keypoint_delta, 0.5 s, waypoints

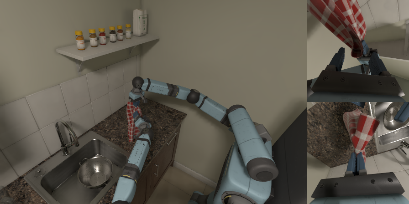R -86 633 935, -9 99 6, -69 -2 -72, 3. L -52 658 835, -31 0 95, -71 -66 -23, 66. Camera 1921, 3 54 84, 100 -6 0

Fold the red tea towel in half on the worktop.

R500500500503500504497500497 L487501541500500500500500500
